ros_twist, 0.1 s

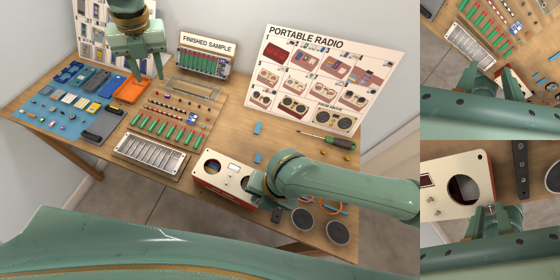R 280 -97 83, 2 8 -100, -25 -97 -8, 21. L 476 228 300, 0 0 -100, 33 -94 0, 43. Base. Camera 109 12 637, 52 9 -85, 17 -99 0

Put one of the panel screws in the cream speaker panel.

right_twist: {linear: {x: -0.004, y: -0.031, z: 0.041}, angular: {x: 0.00, y: 0.00, z: 0.00}}
right_gripper: {position: 0.021}
left_twist: {linear: {x: 0.000, y: 0.000, z: 0.000}, angular: {x: 0.00, y: 0.00, z: 0.00}}
left_gripper: {position: 0.043}
cmd_vel: {linear: {x: 0.000, y: 0.000}, angular: {z: 0.00}}
